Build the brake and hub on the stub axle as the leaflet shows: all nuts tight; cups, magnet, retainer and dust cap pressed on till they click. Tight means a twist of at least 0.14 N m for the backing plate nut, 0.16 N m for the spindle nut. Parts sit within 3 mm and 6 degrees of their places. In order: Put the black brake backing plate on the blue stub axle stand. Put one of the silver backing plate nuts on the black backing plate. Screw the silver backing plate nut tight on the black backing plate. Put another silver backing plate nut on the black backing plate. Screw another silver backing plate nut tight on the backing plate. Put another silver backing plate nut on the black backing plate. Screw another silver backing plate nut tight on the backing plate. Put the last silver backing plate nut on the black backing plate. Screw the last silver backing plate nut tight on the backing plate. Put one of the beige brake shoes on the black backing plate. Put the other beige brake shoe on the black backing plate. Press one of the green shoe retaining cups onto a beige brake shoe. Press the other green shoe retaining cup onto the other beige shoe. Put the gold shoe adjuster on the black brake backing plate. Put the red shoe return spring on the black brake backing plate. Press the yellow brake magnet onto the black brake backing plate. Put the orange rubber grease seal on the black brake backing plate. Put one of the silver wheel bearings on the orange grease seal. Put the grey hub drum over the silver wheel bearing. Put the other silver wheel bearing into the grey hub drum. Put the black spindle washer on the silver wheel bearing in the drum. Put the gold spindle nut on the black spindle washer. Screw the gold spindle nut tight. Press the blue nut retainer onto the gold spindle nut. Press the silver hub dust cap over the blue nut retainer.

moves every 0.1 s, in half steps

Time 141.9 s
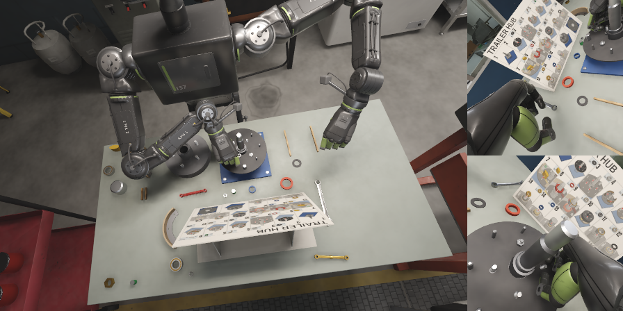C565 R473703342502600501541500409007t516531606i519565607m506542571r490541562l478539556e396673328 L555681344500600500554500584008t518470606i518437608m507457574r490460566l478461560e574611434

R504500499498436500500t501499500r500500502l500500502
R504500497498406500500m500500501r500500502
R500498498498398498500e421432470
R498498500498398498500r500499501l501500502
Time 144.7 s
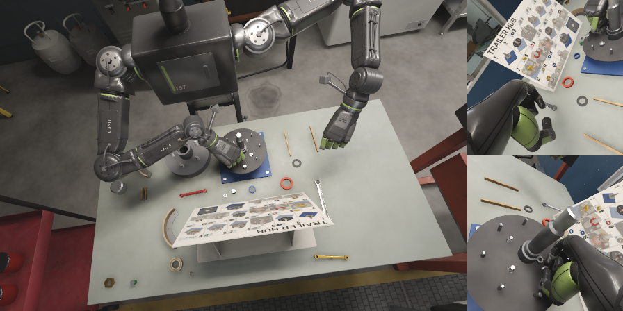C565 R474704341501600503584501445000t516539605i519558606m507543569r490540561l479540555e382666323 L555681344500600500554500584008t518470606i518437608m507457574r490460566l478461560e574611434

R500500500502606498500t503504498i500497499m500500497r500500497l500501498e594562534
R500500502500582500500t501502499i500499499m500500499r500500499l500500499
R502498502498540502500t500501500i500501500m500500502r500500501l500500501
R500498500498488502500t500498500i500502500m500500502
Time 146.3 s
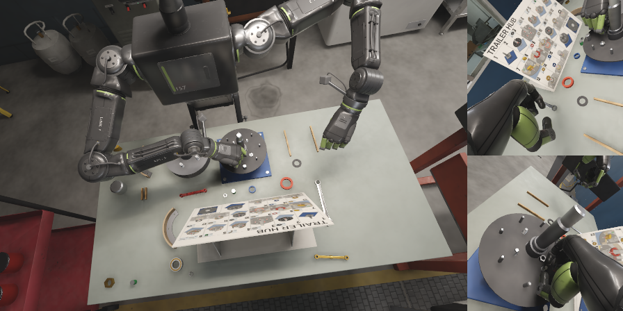C565 R474704341500600503600500498005t517532606i518561606m507543571r490540563l479539557e376653318 L555681344500600500554500584008t518470606i518437608m507457574r490460566l478461560e574611434

hold
hold
hold
R499498506500498500500t501502500i500500501m500500503r500500503l500500502
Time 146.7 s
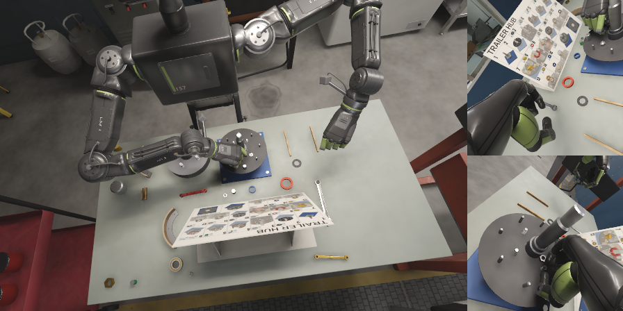C565 R474704341500600503600500498005t517532606i518562607m507543571r490540563l479539557e376653318 L555681343500600500554500584008t518470606i518437608m507457574r490460566l478461560e574611434

R499500506500504500500t502509496i501493497m500500501r500500501l500500501
R499500506500540500500t503517492i503486493m500500498r500501498l500500498e508544517
R499498506500580500500t503520489i504483490r500500497
R499498504502600500500t502514493i502488494m500500497r500500497l501501497
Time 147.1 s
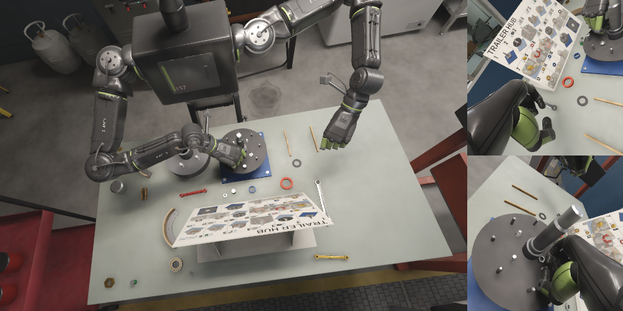C565 R474704341501600503596500471000t517538604i519557605m507543570r491541563l478539556e378661321 L555681344500600500554500584008t518470606i518437608m507457574r490460566l478461560e574611434

R500498502502604500500t502510495i501491496m500500497r499500497l501501498
R500500502502606500500t503506496i501494497m500500497l501501498e587566531
R500500502500600500500t503504498i501496498r500500498
R500500502498562500500t501501499i500499499m500500501r500500501l500499500
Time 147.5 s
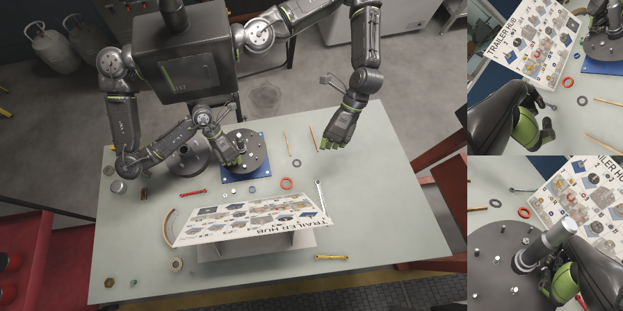C565 R474704341503600502550501414000t516538604i519557606m507543567r490541560l479541554e393675328 L555681344500600500554500584008t518470606i518437608m507457574r490460566l478461560e574611434

R500500502498514500500t500499500i500501500m500500502l500499501
R498500500498462500500t499497501i499503500r500500502
R498498498498424500500t500496502i500504500e432452467
R496496498498404500500i500503500
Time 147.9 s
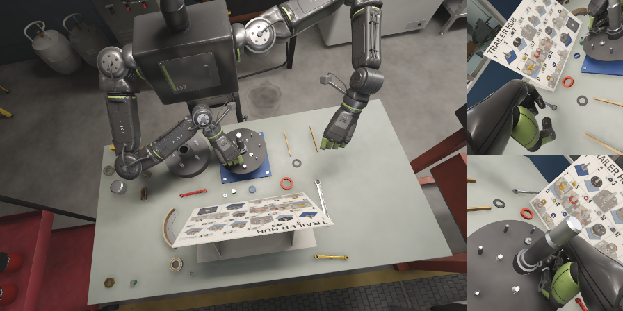C565 R474704342502600502567500426001t516536605i518560606m507543569r490540561l479540555e388671326 L555681344500600500554500584008t518470606i518437608m507457574r490460566l478461560e574611434

R496498498498398500500t500499500
R496498499498398500500t500498500i500501501m500500502r500500501l500500501
R498498500498408498500t501499501i500498502m499500505r500500504l500499505
R500496500501442496500t502503500i500498501l500500504
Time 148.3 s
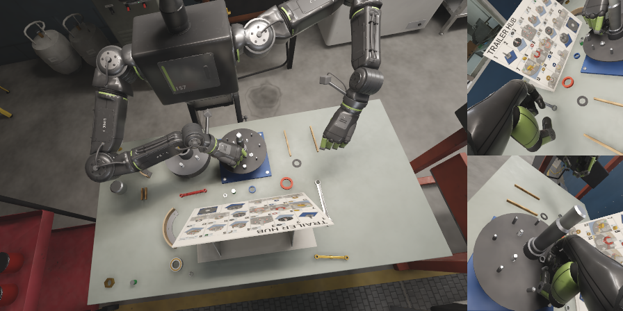C565 R474704341499600502599501489003t516534605i518561607m507543571r490540563l478539557e377657320 L555681344500600500554500584008t518470606i518437608m507457574r490460566l478461560e574611434

R499496504502482498500t502510496i501493497m500501500r499500500l501500500
R497498506502534500500t502516492i502487493m500500497r500500497
R497498506500576500500t501511494i501492495l501501497
R499498504500598498500t502507497i501496498m500500497r500500497l501501497e541566523
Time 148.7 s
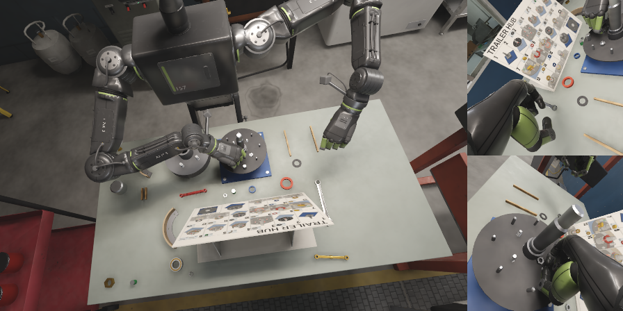C565 R474704341500600503596501473000t516539605i519557606m506543571r490540563l479539557e378660321 L555681344500600500554500584008t518470606i518437608m507457574r490460566l478461560e574611434

R500498502502604498500t502503499i500499500m500500497r500500497
R500498502502606498500t503502500i500500501m500500497l500500498
R500498502500602500500t502501500r500500498e594560534
R500498500500566500500t500501500i500500499m500500501r500501500
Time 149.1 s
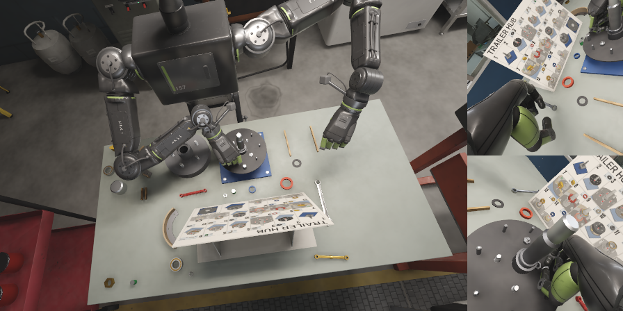C565 R474704342503600502552500415000t517539605i519558607m506543567r490540560l479540554e393674328 L555681344500600500554500584008t518470606i518437608m507457574r490460566l478461560e574611434

R498498498498520500500t498499500i500500499r500500501l500500501
R496498498498468500500t498497500i500503499
R496496498498426500500t499496500
R496496498498406500500e422438466
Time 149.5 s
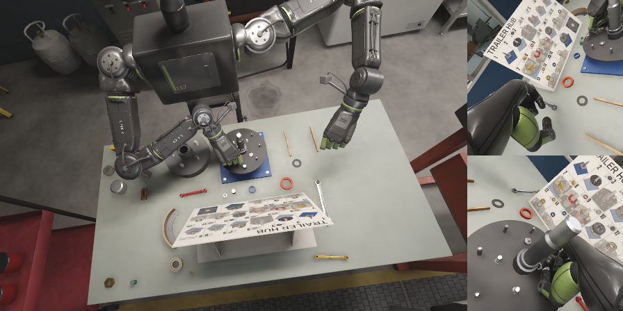C565 R474704342502600502566500425001t516536605i519560605m506543569r490540561l479540555e388672326 L555681344500600500554500584008t518470606i518437608m507457574r490460566l478461560e574611434

R498496498498400500500t500497500m500500501r500500501
R498498500498398500500t500496501i499501501m500500502r500500502l501500502
R498498502498404498500t501499502i499499503m500500505r500500505l500499505
R498496500499438496500t502504500i500499501l500499504
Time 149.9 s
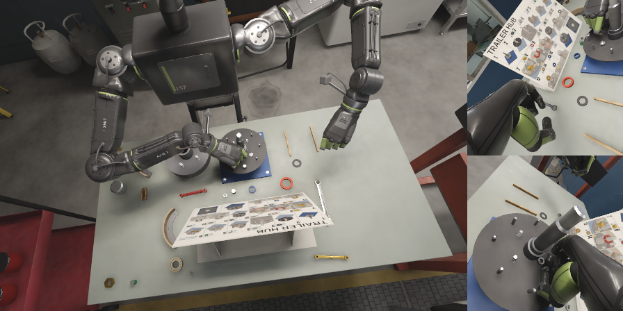C565 R474704341499600502599501488004t516533606i518561607m506543571r490540563l479540557e377656319 L555681344500600500554500584008t518470606i518437608m507457574r490460566l478461560e574611434

Rt501502501i500498501
R498498502502530498500t501506497i501494497m500501500r499500500e502530512
R498498502502576500500t500499500i500499500m500500501r500500501
R498498504502600500500t501503498i501496498m500500499r500500499l500500499
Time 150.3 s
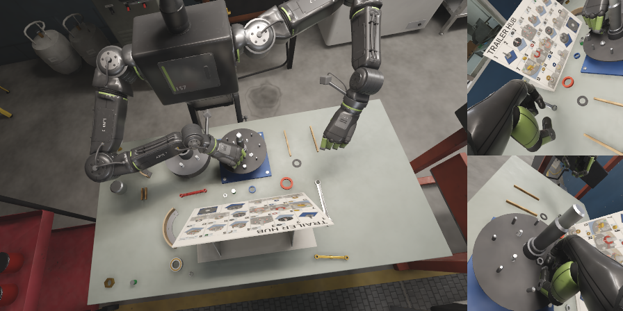C565 R474704341500600503596501473000t518537605i519558606m506544573r490540566l479539559e378661321 L555681344500600500554500584008t518470606i518437608m507457574r490460566l478461560e574611434

R500496502502606498500t500497502i500502502m500500501r500500501l500500501
R500498502500604498500
R498498502500600500500t499492502i498507502r500500501e594556534
R498496502500566500500i499505500l501500500
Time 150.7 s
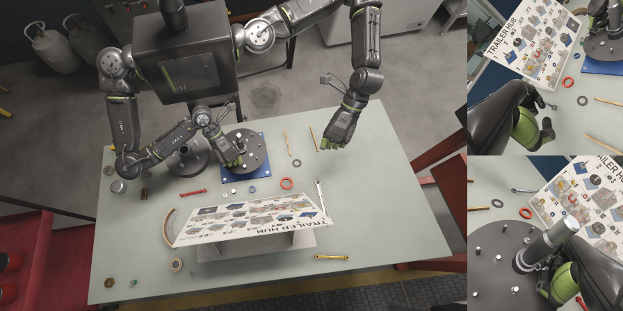C565 R474704341503600502552500414003t518533607i518560608m506544574r490540566l478539560e393675329 L555681344500600500554500584008t518470606i518437608m507457574r490460566l478461560e574611434

R498496502498520500500t500496499
R498498500498468500500
R498498500498424502500
R496498499498404500500e420438465
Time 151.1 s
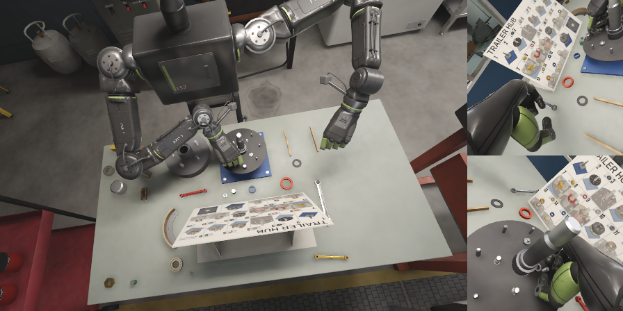C565 R474704342502600502565500424009t518530606i518564608m506544574r490540566l479539560e389672327 L555681344500600500554500584008t518470606i518437608m507457574r490460566l478461560e574611434

R498498500498398500500
R496498498498398500500t498500501
R493500491498404498500t494499501
R489500491501438496500t492496502
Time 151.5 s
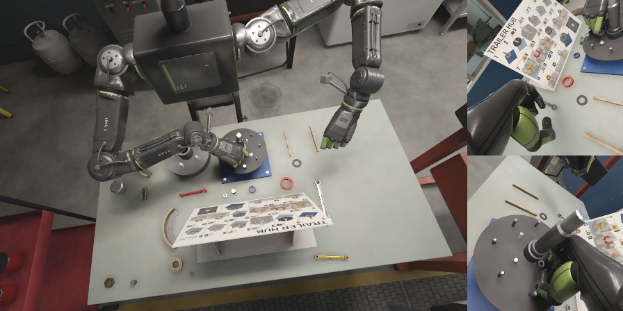C565 R475704342498600502599502488007t519532606i518564608m506544574r490540566l479539560e377657320 L556681344500600500554500584008t518470606i518437608m507457574r490460566l478461560e574611434

Rt497498501
Rt500499500
R501498504
Rt501500500
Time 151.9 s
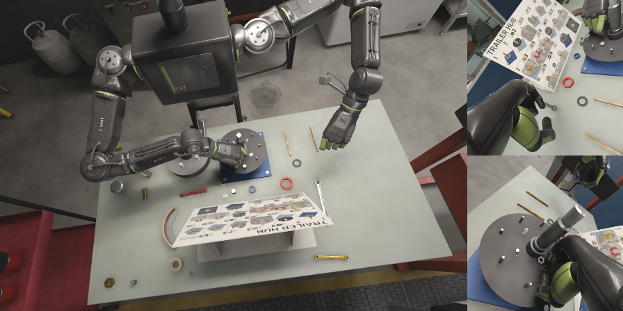C565 R474704341500600503600500498008t517530606i518564608m506544574r490540566l479539560e376655319 L555681344500600500554500584008t518470606i518437608m507457574r490460566l478461560e574611434

hold
R498498500500498500500t500502499i500498499
R498500502500496500500t502511495i502490495m500500498r500500498l500500498
R498500504500514500500t501504499i501497499m499500500r500500499l500500499
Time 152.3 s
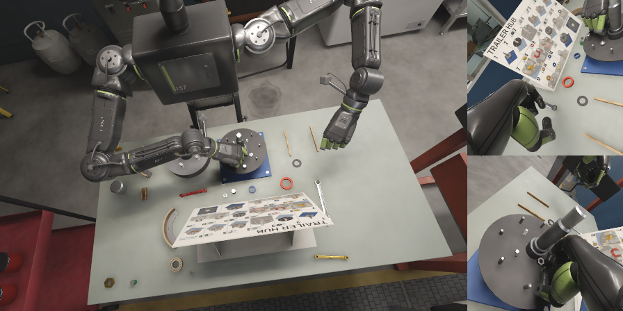C565 R474704341500600503600500499003t517533605i518560606m506544574r490540566l479539559e376655319 L555681344500600500554500584008t518470606i518437608m507457574r490460566l478461560e574611434

R498498504500554500500t502511496i502490496m500500498r500500498l500500498
R498498502502586500500t500497502i500500502m500500501r500500501l500500501
R498498502502600500500t500503498i500495498m500500498r500500499l500501499e551566525
R498498502500604500500t501509495i501490495m500500497r500500497l501500497
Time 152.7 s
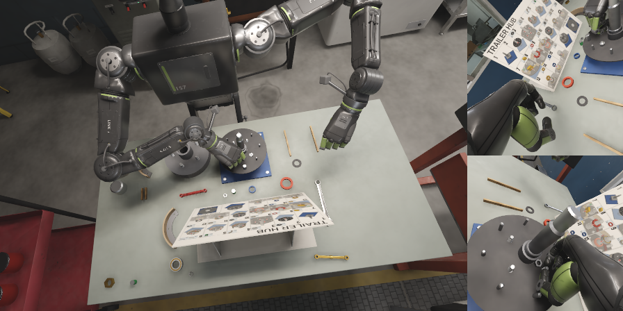C565 R474704341501600503585501448000t518537604i519556606m506543573r490540565l479539559e381666323 L555681344500600500554500584008t518470606i518437608m507457574r490460566l478461560e574611434

R498498502500604500500t501507496i501493496l501500497
R498498504500588500500t501503499i501496498m500500499r500500499l500500499e585548531
R498498504500546500500t501501500i500500499m500500502r500500502l500500501
R500498502498496500500t501498501i500502500l500500502
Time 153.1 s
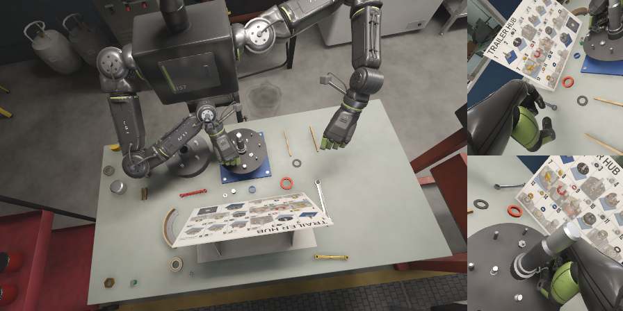C565 R474704341503600501542500409000t518537604i519556606m506543571r490540563l479539556e395676329 L555681344500600500554500584008t518470606i518437608m507457574r490460566l478461560e574611434

R498498500498448502500t500496501i499504500r500500502
R498498500498414502500t500496501l500500501
R498498502498400500500i500504500e422436466
R498498502498396498500t500498500i500503501m500500501r500500501l500500501
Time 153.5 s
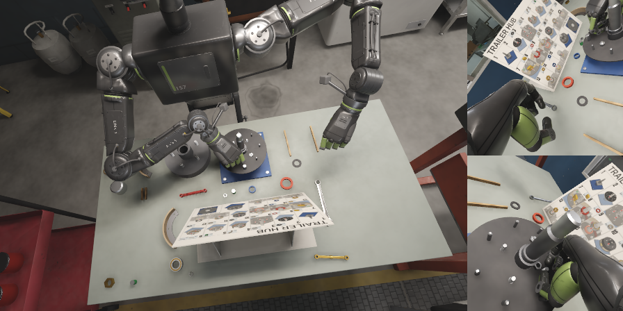C565 R475704342501600502583500443002t519534605i518560606m506544572r490540565l479539558e383667324 L555681344500600500554500584008t518470606i518437608m507457574r490460566l478461560e574611434

R498500500498398500500
R496498501500414498500t498498501i499501501m500500502l500500501
R498496500501452496500t500506498i501494498m500500499r500501499l500500499
R498498502500498498500t501515494i502487494m500500497r500500497l500500498
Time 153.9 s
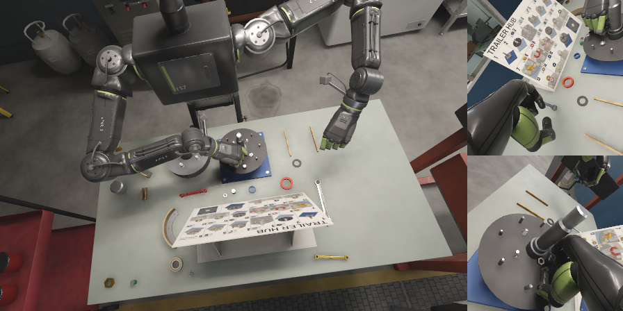C565 R474704341500600502600500498003t518534605i518561607m506543573r490540565l478539559e377654319 L555681344500600500554500584008t518470606i518437608m507457574r490460566l478461560e574611434

R498498504502548500500t500500501i500500501m500500501r500500501l500500501
R498496504502584498500t500504499i500498500m500500501r499500500l501500500
R498498502502598498500t502505498i501496498m500500497r500500497l501501497
R500498500502602500500t501506497i501494497m500500497r500500497l501501497e571564525
